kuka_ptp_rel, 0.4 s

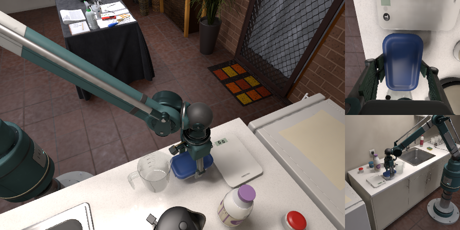R joints 32 37 127 0 90 -32, 792 -469 46, 0 0 -100, 0 -100 0, 95. Torso joints 171. Camera 566 -773 808, 27 58 -77, 91 -42 0

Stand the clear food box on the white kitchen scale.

PTP_REL {A1 -0.07, A2 -0.83, A3 -2.23, A4 0.00, A5 0.01, A6 0.07}
GRIP(87.8)
